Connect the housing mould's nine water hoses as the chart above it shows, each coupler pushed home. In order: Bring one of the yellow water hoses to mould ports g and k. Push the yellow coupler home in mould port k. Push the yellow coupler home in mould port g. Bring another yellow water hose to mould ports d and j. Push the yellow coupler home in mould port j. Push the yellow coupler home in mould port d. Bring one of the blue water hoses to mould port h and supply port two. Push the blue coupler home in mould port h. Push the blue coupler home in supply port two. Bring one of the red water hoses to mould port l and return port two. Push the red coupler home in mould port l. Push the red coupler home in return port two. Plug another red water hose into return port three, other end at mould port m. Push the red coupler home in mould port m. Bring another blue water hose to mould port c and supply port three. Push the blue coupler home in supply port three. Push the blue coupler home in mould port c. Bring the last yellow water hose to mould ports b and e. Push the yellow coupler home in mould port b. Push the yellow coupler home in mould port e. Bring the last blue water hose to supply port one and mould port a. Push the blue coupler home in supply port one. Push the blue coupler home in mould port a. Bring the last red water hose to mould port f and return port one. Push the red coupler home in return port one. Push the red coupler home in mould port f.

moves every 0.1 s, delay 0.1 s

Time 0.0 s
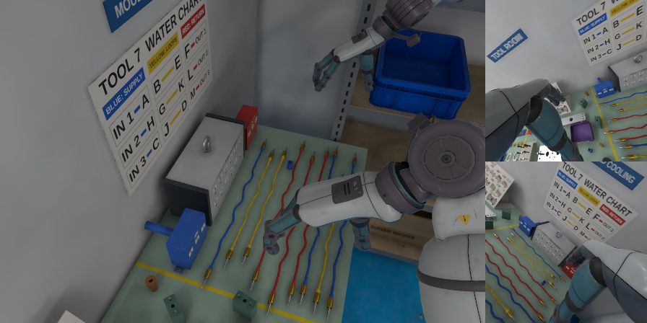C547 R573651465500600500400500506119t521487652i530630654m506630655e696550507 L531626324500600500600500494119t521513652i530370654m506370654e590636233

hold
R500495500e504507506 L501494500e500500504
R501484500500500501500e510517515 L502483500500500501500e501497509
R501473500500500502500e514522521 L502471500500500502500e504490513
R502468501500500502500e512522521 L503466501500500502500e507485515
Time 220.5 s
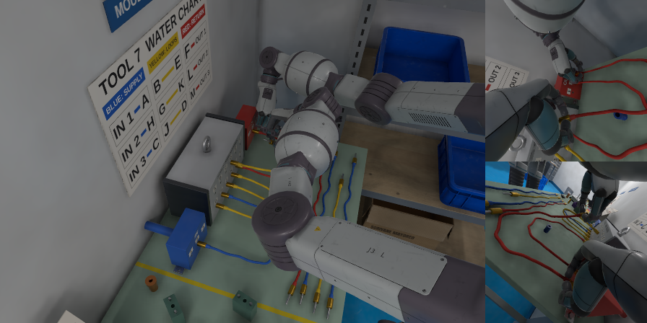C547 R519730510484599500480497402000t525543634i527570634m509555584e599657456 L524706462460589479547501412000t525458634i530429635m509444579e522646341

Rm500500496
hold
hold
R488502503m500501499
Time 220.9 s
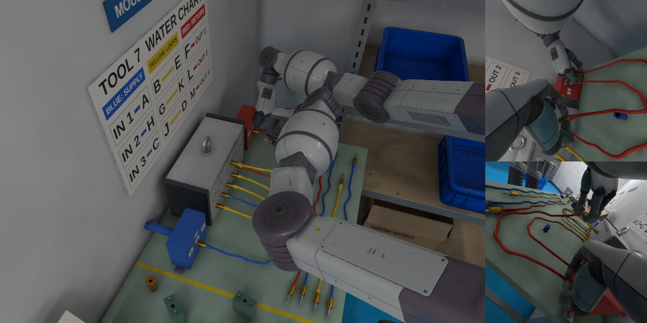C547 R519730510484599500480496402000t525543633i527571634m509555579e597655457 L524706462460589479547501412000t525458634i530429635m509444579e522646341

hold
hold
R493501502t500513494i502488495
R498501500t500514493i502487494
R502501498501501497500
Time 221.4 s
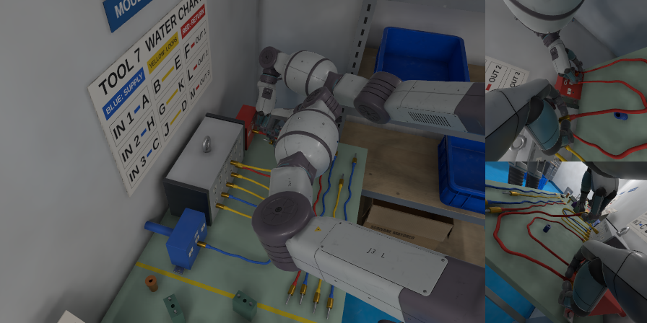C547 R519730510484599500480497402000t525543634i527570634m509556579e599657456 L523706462460589479547501412000t525458634i530429635m509444579e522646341

R504502496501502495500t501511494i502490495
R504502496t500504498i500497498 Lt504487495
R504503497500501498500t500500499i500501500
R503502498t501500500i500502500
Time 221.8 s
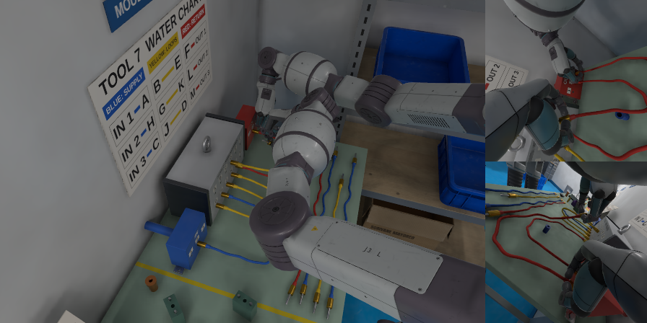C547 R519730509488599501478498402000t525542634i528569634m509556579e600658456 L523707462460589479548500412001t526458634i530429635m509444579e522646341

R501500499501501499500t501499501i500504501
R499496498503501499500t500498500 L498499499501503499500
R499491497505501498500t500496500i499506501 L497500497501507497500
R499487494508502498500t500494500i498510501m500499504 L495499494501511496500
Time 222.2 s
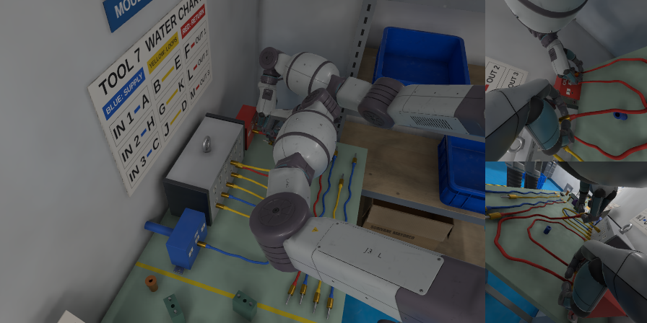C547 R521729509490599505477502403003t525540634i528572634m509556579e604661456 L523707462461590481543500410001t526458634i530429635m509444579e520646338

R499484492510502498500t500495500i498511501m500500507 L494498493502513495500
R501487491510503498500t499497499i499506500m500500507 L493499494502514493500
R501490492508505499500m500500508 L493502495501514492500
R501495492507506501500i500499500m500500507 L493504497499514492500e486495483
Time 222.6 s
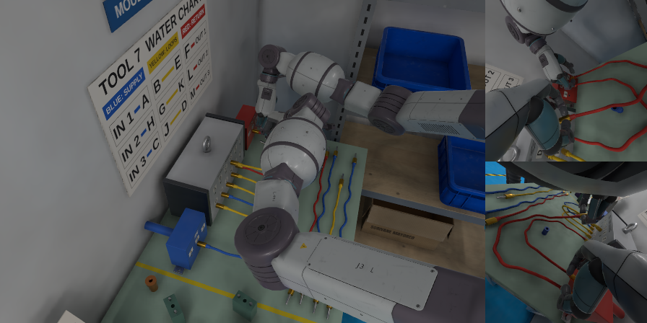C547 R521723506493598517473515405012t525535633i526582635m509555586e611666455 L521707460464593489528499404000t526458634i530429635m509444579e515646332

R501497492507506503500m500499506 L493505499498515493500e488493487
R501497492506506503500 L493504499498515493500e490493489
R501497492506507503500 L493505498499514492500e491496489
R501496492506507503500 L493504497499514492500
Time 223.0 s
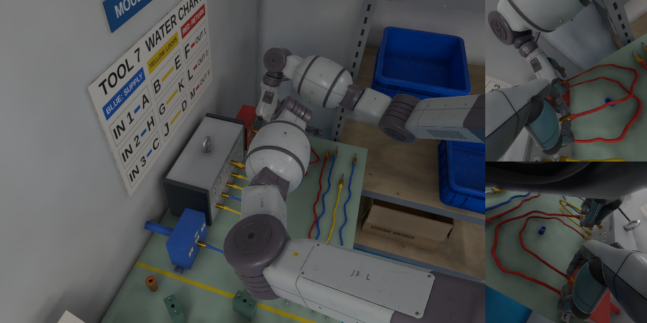C547 R521722503492596528463524410012t524535633i526581635m509554593e621673452 L519710459472596494505495400001t527458634i530429635m509444579e509644325

R502496491506507503500 L493504498498514492500
R504494491505509505500 L493505500498513492500
R507493493505511506500 L493507502498512493500
R510494495503513507500 L495510502498509495500
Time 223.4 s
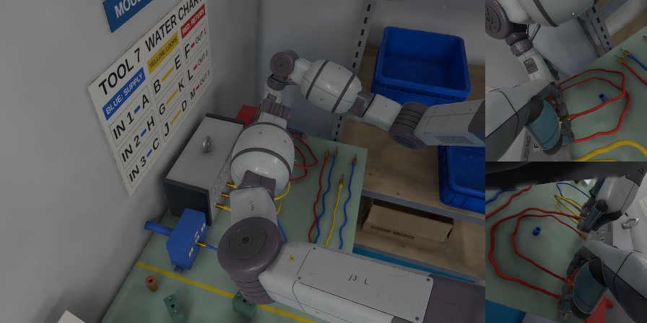C547 R522720500491593536453528416012t524535633i526581635m509554593e628677450 L517711459480598495488493401001t527458634i530429635m509444579e508643324

R511494497501513508500 L496511503498506496500
R511494497500513508500 L496511503498504497500
R512494496500514508500 L495511504499504497500
R513494496500514508500 L495510504499503497500
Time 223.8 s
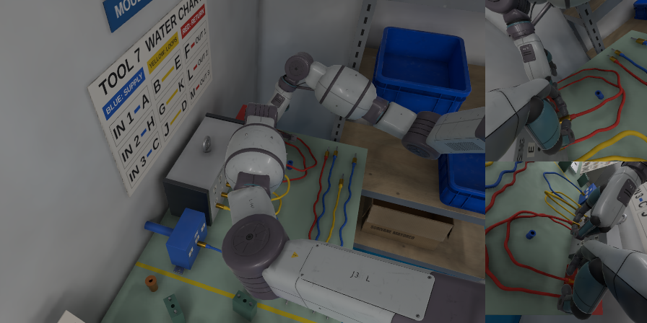C547 R526717499489591540435523427012t524535633i526581635m509554593e639683446 L515716460485599494479491403001t527458634i530429635m509444579e509644326

R514494497500513508500 L495510503498503498500
R512495498500512507500 L496509503498502498500
R510497499500511506500 L496508503499502499500
R510499499500510505500 L496508503500501499500
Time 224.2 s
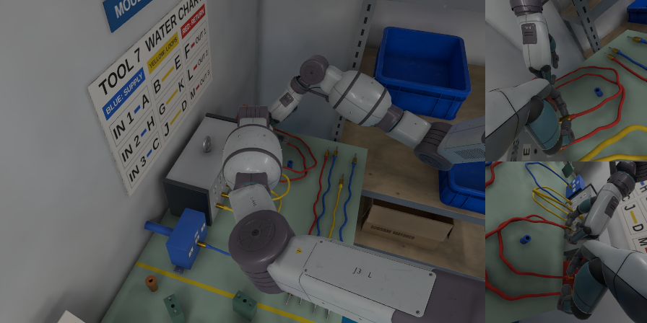C547 R531715498487590542421516441012t524535633i526581635m509554593e648688440 L514720461488599492475490404001t527458634i530429635m509444579e512645329

R511498499500509505500 L496508503500501499500
R511498499500510505500e511512483 L497510503
R510499498499510505500e509512482 L497509503500500499500
R509499499499508504500e508510484 L498508503500500499500
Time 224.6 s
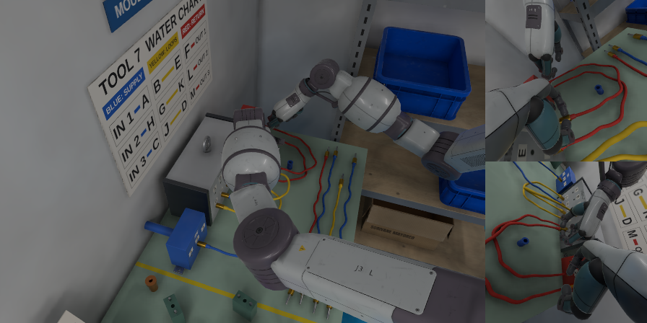C547 R536714498486589543413509452012t524535633i526581635m509554593e653692434 L512723462489599492473490404001t527458634i530429635m509444579e514646331

R507498499500506504500 L497505502
R504500499500504502500 L499503501
R502501500
L499500500
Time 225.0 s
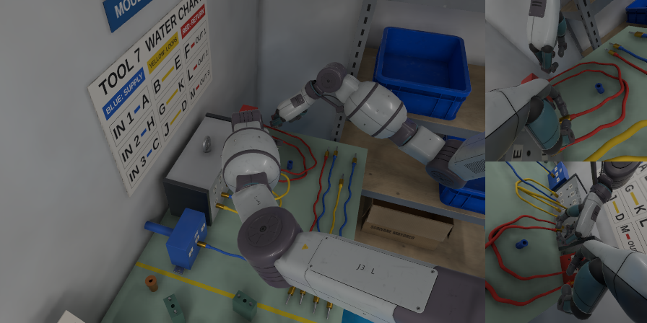C547 R538713498486589543409505459012t524535633i526581635m509554593e656695429 L512726463490599492473490404001t527458634i530429635m509444579e516647333

hold
hold
hold
L497506502499499499500
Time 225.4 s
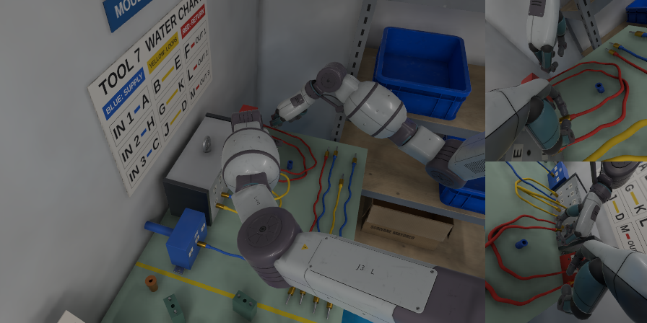C547 R538713498486589543409505459012t524535633i526581635m509554593e656695429 L511726463490599492473490404001t527458634i530429635m509444579e516647333

L495512505498497497500
L495515506497496497500
L496513506498496498500
L497508503499498499500
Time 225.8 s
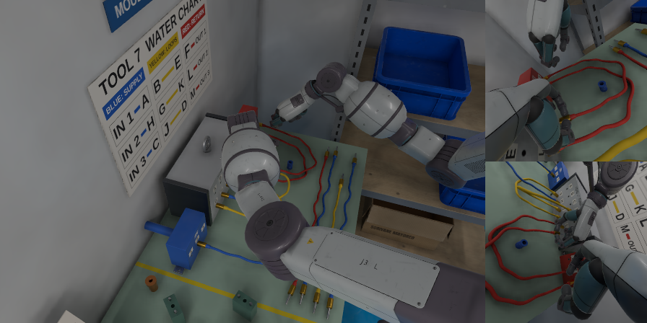C547 R538713498486589543409505459012t524535633i526581635m509554593e656695429 L510730464494599489477488404001t527458634i530429635m509444579e520648337

L499504501
L499500500
Lt499485493i500514493
hold
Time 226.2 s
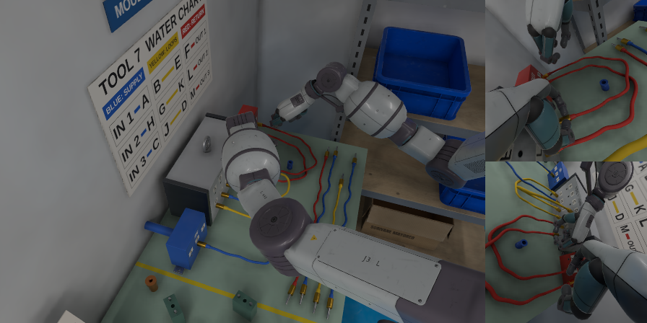C547 R538713498486589543409505459012t524535633i526581635m509554593e656695429 L509732465495599489478488403000t527458634i530429635m509444579e522648339

L499500500499500501500
L497501501496500502500
L496501501495499502500
L497501502
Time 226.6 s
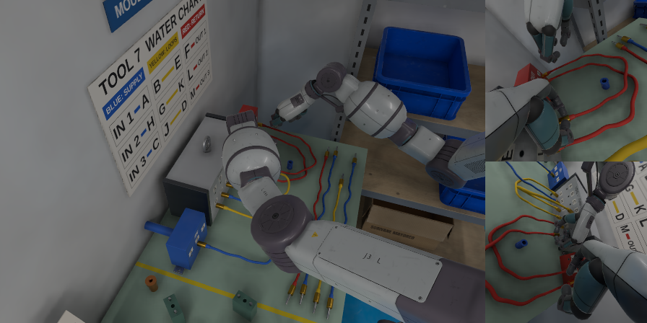C547 R538713498486589543409505459012t524535633i526581635m509554593e656695429 L508732465493599486478484404000t525457634i527429636m509444579e523648340

L496501501
L495500501
L494499502
L494500502500501500500
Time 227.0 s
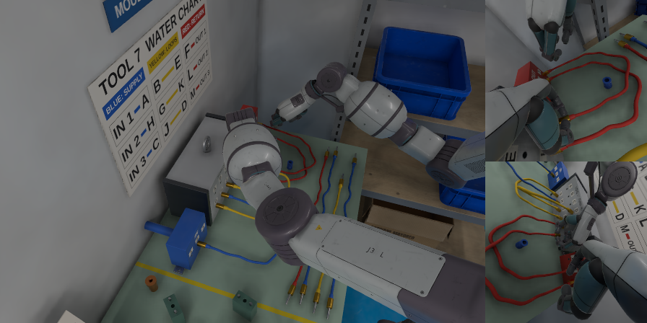C547 R538713498486589543409505459012t524535633i526581635m509554593e656695429 L507732466493598484479483404000t525457634i527429636m509444579e524646343

hold
L496501500
hold
hold
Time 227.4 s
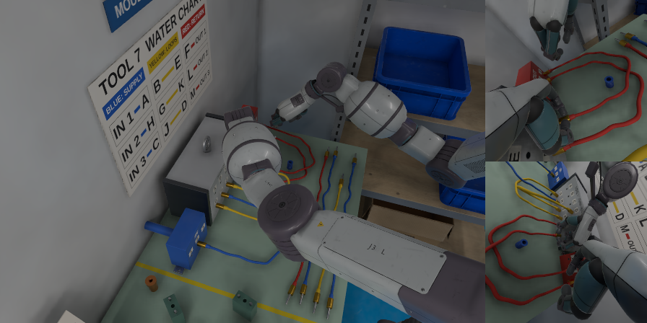C547 R538713498486589543409505459012t524535633i526581635m509554593e656695429 L506732466492598484478482404000t525457634i527429636m509444579e526645345

hold
L496498500504501504500e487500487
L495496500508502509500e478502477
L494494499511503511500t501487494i503513493e476503472
L493493500511504510500t500491496i502510495
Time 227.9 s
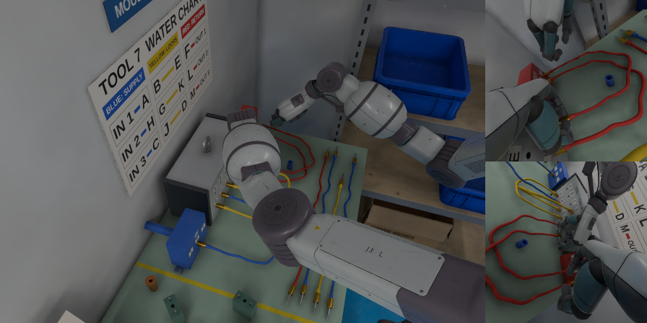C547 R538714498486589543409505459012t524535633i526581635m509554593e656695429 L506731467486598488478485404000t525457634i527429636m509444579e522646341

L495494500508503506500t500497498i501504498
Lt500500499i499500500
L501500500501501501500t500501500
L503500499500502501500i499499499
